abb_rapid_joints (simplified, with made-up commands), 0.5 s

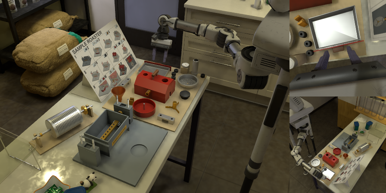R joints 58 88 -86 65 -74 94 -92, 807 -205 60, -6 33 -94, 98 18 0, 56. Torso joints 685. Base. Camera 67 1081 947, 43 -66 -62, -84 -55 0
MoveAbsJ [58.3,87.7,-85.8,65.5,-74.0,93.8,-92.0], v10, fine, tool0;
g_MoveTo 56.3;
Set_torso [685.3];
Set_base [0.0,0.0,0.0];

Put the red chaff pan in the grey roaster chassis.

MoveAbsJ [58.3,85.3,-87.3,65.4,-75.6,91.5,-92.8], v80, fine, tool0;
